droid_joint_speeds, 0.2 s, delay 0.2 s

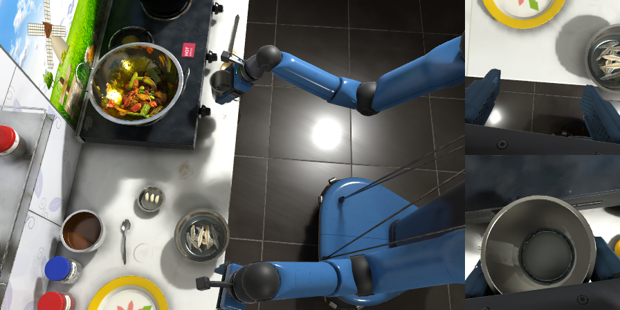R joints 12 21 89 11 -71 165, 686 -307 117, 64 4 -77, 6 -100 -1, 79. L joints 12 29 105 0 -108 161, 629 327 234, 43 9 -90, -9 -99 -14, 94. Torso joints 698. Camera 568 379 1278, 5 -37 -93, -100 -9 -2

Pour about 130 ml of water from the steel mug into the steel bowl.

[0.06, 0.00, -0.33, -0.01, 0.34, -0.01, 0.26, 0.00, 0.00, 0.01, 0.00, 0.00, 0.00, 0.00, 0.000]
